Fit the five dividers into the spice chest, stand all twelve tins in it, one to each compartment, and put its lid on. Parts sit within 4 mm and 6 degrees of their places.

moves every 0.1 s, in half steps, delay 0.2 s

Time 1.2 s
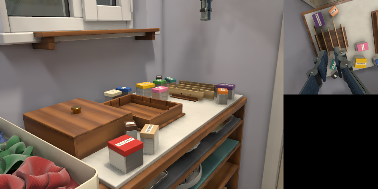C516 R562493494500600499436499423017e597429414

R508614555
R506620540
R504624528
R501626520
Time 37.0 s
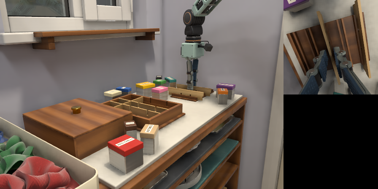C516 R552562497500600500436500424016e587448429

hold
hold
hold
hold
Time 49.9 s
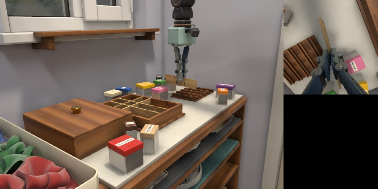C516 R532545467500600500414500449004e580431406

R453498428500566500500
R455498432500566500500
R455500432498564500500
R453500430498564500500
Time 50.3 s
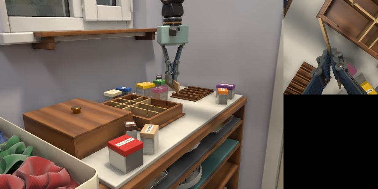C516 R522544451500600500400500496004e574429396

R453502428500564500500
R450504425500562500500
R451504427500556500500
R458510436500546500500
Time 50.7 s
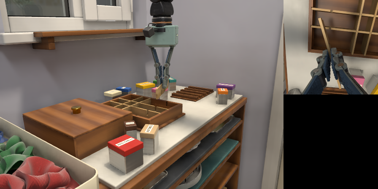C516 R511545435500600500409500542004e569429386

R469516452500532500500
R482520474498518502500
R495520493
hold
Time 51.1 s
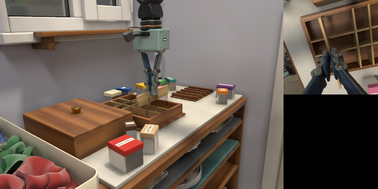C516 R504548425500600500423500564004e565431380

R500504500500500500500
hold
hold
R500508502
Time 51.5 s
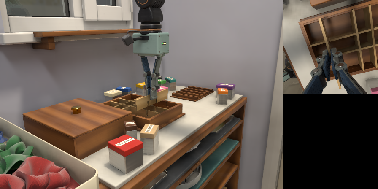C516 R504550424500600500424500564004e564431381

R500516502
R500516500498500500500
R498510500
R498506498
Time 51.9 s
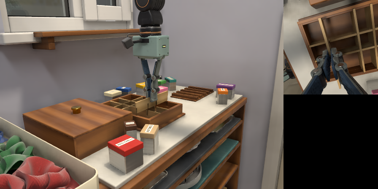C516 R504552425500600499423501564004e563432381

hold
R502502498
R504502501
hold
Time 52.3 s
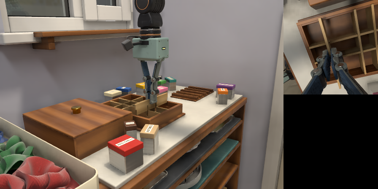C516 R504553424500600499423501564004e563433382

R501502504
R498504502
R498510498
R498514498
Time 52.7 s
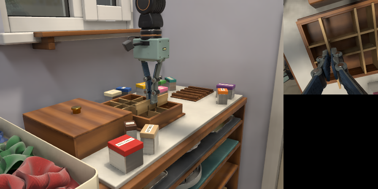C516 R504554425500600499424501564004e563433382

R500514498
R500510500
R500508500
R502506502
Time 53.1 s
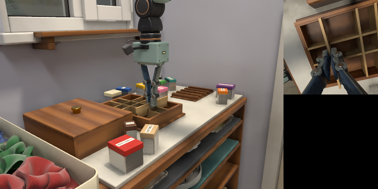C516 R504556425500600499424501564004e561434382

hold
R500502502
R496502501
R498502498
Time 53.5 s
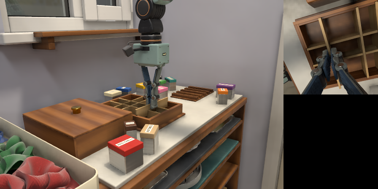C516 R504557425500600499423501564004e561434383

R499500496
R501500496
R504500497
R504502501
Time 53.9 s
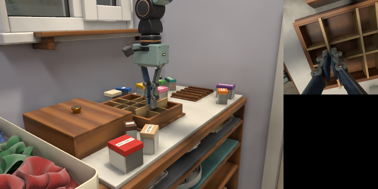C516 R504557425500600499424500565004e561434382

R503502506
R499502504
R496502503
R498502500
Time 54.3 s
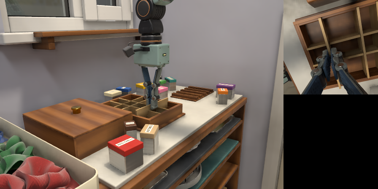C516 R504558425500600499424501564004e561434383

R500504498502500500500
hold
hold
hold
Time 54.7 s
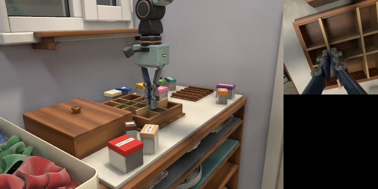C516 R504558425500600499423501564004e561435382

R500506500
R500514498502500498500
R500514500
R498510500
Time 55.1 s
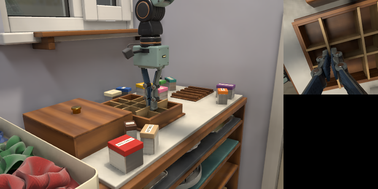C516 R504560424501600500423501564004e560435382

R498506500
R500504500
R500502500
hold
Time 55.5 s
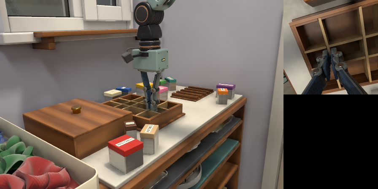C516 R504561425501600500423501564004e559436382

hold
R500502500500500500514
R500502500500500500507
hold
hold
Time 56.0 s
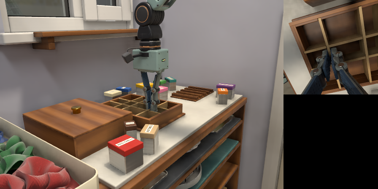C516 R504561425501600500423501564014e559436383

R500492500
R500478500
R507456503
R520434511500498500500
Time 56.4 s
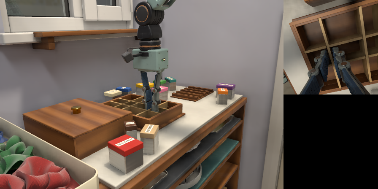C516 R504559425501600500423501564013e560435382

R548436525500492500534
R580460545500486500500
R602482558500482500500
R606494559500480498500
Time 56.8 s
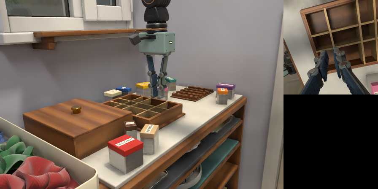C516 R514547430500600500420500560023e570427382

R606498561500476498500
R604500559500476500500
R608500561500476500500
R606500559500476498500
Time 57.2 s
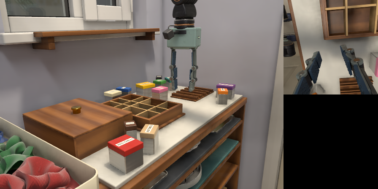C516 R538547443500600500411500545047e581422388

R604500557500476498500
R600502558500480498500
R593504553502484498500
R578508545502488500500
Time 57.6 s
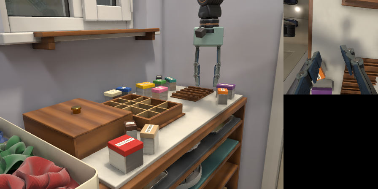C516 R560547456500600500404500529047e590420394

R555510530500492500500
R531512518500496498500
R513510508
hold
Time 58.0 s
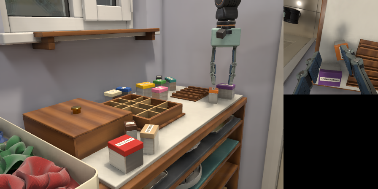C516 R573549463500600500403500523047e594421399

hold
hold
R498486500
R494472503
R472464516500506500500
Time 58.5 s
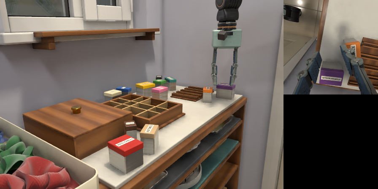C516 R574549463501600500403501523047e594421398

R446470530500512500500
R442500533500512500500
R455530525500510500500
R476538514
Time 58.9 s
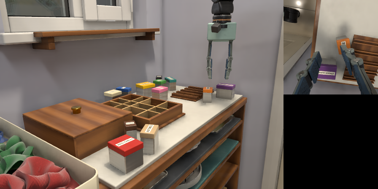C516 R566543468500600500404500528047e590423400

R491528505
R500514502
hold
hold
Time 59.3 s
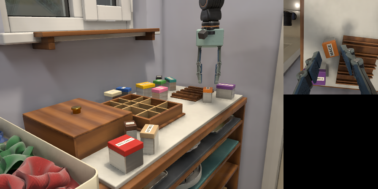C516 R561549470501600500405501531047e586427404

hold
R500508498500502500500
R500518498
R500526500500500500500
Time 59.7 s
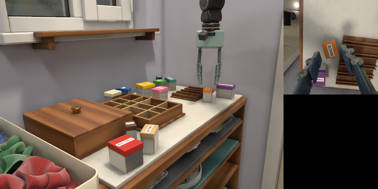C516 R562550470500600500405500532047e586427404

R500528502
R500524500
R500516500
R500510500
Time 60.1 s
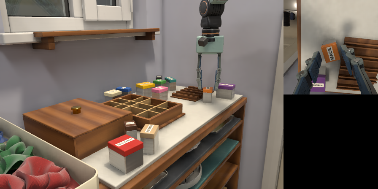C516 R562556470501600500405501532047e585429406

R500506500
hold
hold
R500500500500500500477
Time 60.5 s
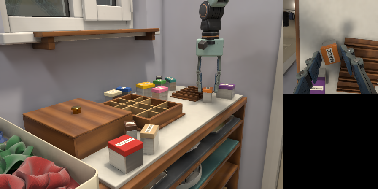C516 R562557470500600500405500532047e584429407

hold
hold
hold
hold
hold
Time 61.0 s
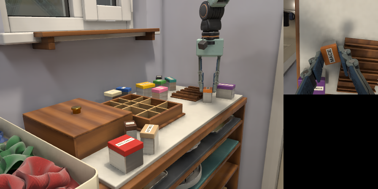C516 R562557470500600500405500532034e584429407

hold
hold
R500484500
R497466496
R488438488500498500500
